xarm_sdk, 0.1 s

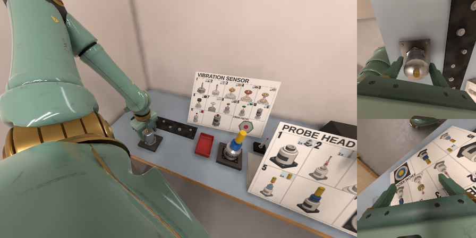R 547 -226 250, 0 0 -100, -5 100 0, 110. L 247 434 73, 1 1 -100, 99 14 1, 67. Base. Head 48 45. Camera 111 61 546, 47 53 -71, 74 -67 0
right.set_servo_cartesian([547.4, -226.0, 249.7, -180.0, -0.1, -177.0])
right.set_gripper_position(850)
left.set_servo_cartesian([246.5, 434.3, 73.3, 179.4, -0.7, 98.1])
left.set_gripper_position(517)
base.move(0.0, 0.0, 0.0)
head.move(47.9, 44.9)

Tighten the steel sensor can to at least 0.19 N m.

left.set_servo_cartesian([246.2, 433.7, 72.9, 179.4, -0.7, 98.1])
left.set_gripper_position(462)
base.move(0.0, -0.1, 0.0)
